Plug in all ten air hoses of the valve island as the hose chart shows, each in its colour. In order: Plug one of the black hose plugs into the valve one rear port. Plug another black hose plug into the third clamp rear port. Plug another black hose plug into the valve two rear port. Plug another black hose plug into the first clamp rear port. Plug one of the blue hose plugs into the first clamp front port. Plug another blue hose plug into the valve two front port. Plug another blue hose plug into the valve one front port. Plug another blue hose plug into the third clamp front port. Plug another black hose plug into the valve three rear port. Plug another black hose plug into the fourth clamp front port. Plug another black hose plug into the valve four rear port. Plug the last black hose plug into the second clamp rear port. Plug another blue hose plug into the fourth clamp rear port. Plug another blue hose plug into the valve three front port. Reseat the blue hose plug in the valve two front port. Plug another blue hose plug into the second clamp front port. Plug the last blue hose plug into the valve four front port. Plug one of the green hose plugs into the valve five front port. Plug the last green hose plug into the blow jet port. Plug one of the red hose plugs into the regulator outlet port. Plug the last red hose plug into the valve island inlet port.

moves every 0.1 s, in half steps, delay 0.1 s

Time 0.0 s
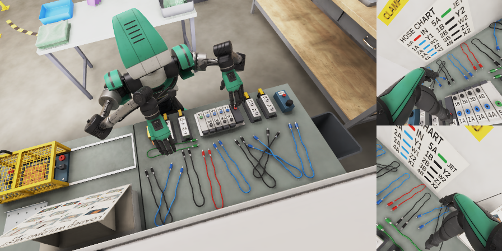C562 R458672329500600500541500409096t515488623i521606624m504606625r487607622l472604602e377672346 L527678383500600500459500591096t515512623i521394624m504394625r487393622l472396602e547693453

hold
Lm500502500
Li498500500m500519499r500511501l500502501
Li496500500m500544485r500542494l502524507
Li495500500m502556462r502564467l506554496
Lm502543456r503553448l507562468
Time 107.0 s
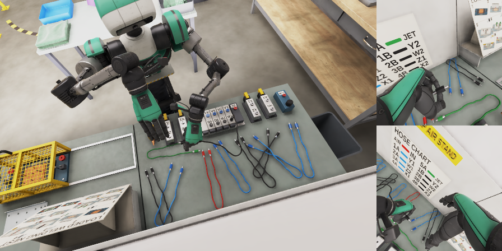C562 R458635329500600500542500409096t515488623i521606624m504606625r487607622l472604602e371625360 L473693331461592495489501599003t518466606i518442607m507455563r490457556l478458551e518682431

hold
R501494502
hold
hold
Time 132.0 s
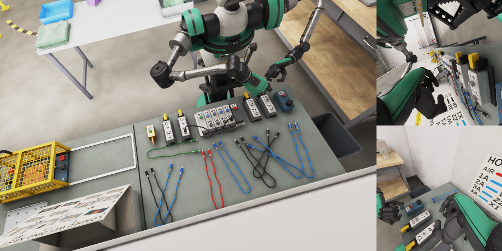C562 R566671393531580551577510437010t517529606i517565607m506544574r490540566l479539560e453656402 L597704422479542412597500477012t517472606i517434608m506456574r490460566l479461559e657634521

R573526583571504487500e534520486
R580500566585516482500e538520488
R585466531599532478500e536524489
R588440490611544474500e534526493
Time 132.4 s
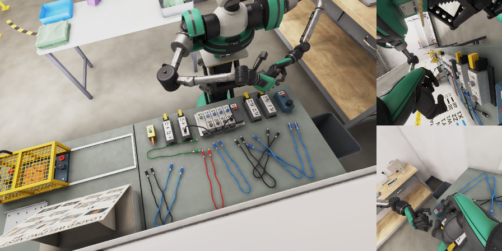C562 R582669407545537581574536442010t517529606i517565607m506544574r490540566l479539560e460660399 L597703422479542412597500477012t517472606i517434608m506456574r490460566l479461559e657634521

R586436455624552475500e537532494
R583440420634556480500e539532497
R574464390646558482500e542538498
R564492361654562483500
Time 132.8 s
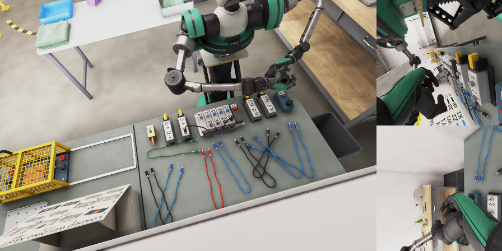C562 R600655393573461557563570467010t517529606i517565607m506544574r490540566l479539560e468666398 L597703422479542412597500477012t517472606i517434608m506456574r490460566l479461559e657634521

R552536340661566486500
R535582332665568488500
R516632340666570490500
R496678361664574491500e547534509
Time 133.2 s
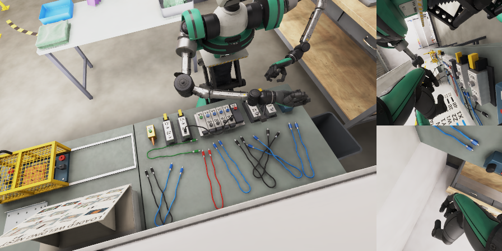C562 R609669358573445459567571523010t517529606i517565607m506544574r490540566l479539560e478674399 L597704422479542412597500477012t517472606i517434608m506456574r490460566l479461559e657634521

R480714397664578494500
R473710443657574491500
R484650487646562479500e542512508
R503582515634554465500e537494501
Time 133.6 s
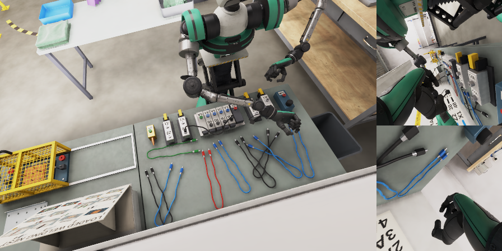C562 R604710342536520409588526540010t517529606i517565607m506544574r490540566l479539560e487680402 L597704422479542412597500477012t517472606i517434608m506456574r490460566l479461559e657634521

R517540532626550461500e535482495
R524532544620548463500e534484496
R528520551613546466500e532486497
R525512551604546471500e529486499
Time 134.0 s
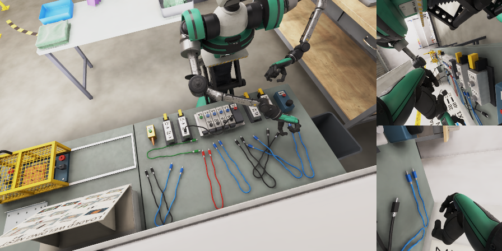C562 R607719351523579443597478508010t517529606i517565607m506544574r490540566l479539560e494677401 L597704422479542412597500477012t517472606i517434608m506456574r490460566l479461559e657634521

R503514532598550480500e519490499
R479516512591552488500
R466516500583550493500e499498498
R470512502573542496500
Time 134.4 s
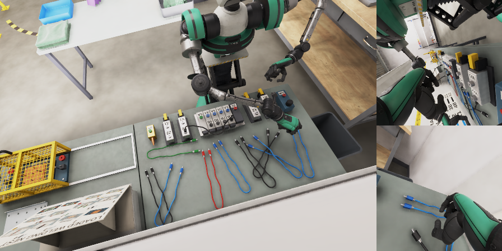C562 R605723357521598495589479459010t517529606i517565607m506544574r490540566l479539560e496676401 L597704422479542412597500477012t517472606i517434608m506456574r490460566l479461559e657634521

R475504503561536497500e499492496
R483502507549528497500
R486498505536520499500
R491500504524514500500
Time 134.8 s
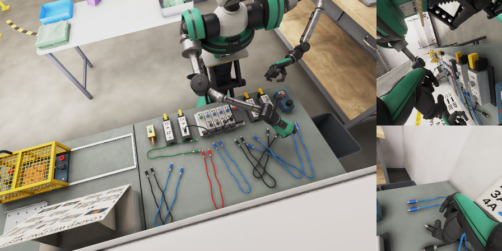C562 R601723359525594525578496437010t517529606i517565607m506544574r490540566l479539560e495676401 L597704422479542412597500477012t517472606i517434608m506456574r490460566l479461559e657634521

hold
R500500500504502499500
R500498500
hold
